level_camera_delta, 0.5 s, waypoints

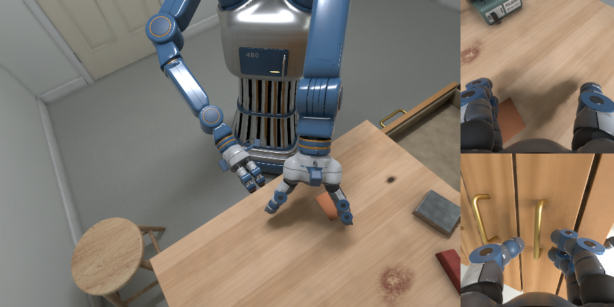R -12 651 297, 50 34 -80, 18 -94 -29, 33, tips 0 -29 116, 15 27 117, -15 27 117. L 100 512 175, -10 71 -70, -99 0 14, 115, tips 0 72 116, 15 -71 117, -15 -71 117. Camera 705, -9 85 52, 99 11 0

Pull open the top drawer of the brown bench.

R515508478500500500500t500500501i500500500m500500500 L500500500
